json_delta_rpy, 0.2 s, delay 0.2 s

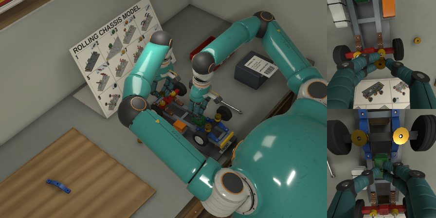R 390 -52 110, 1 1 -100, -8 100 0, 4, tips 0 -11 145, 12 10 146, -12 9 146. L 529 -10 147, 0 0 -100, 9 100 0, 11, tips 0 15 144, 12 -11 146, -12 -15 146. Base. Camera -257 808 1315, 46 -49 -74, -73 -68 -1

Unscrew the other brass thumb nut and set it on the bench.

{"right": {"grip": 0.10}, "left": {"position": {"x": -1.9, "y": 26.9, "z": -1.9}, "rotation": {"roll": 0.0, "pitch": -0.1, "yaw": -6.9}, "grip": 0.00}}
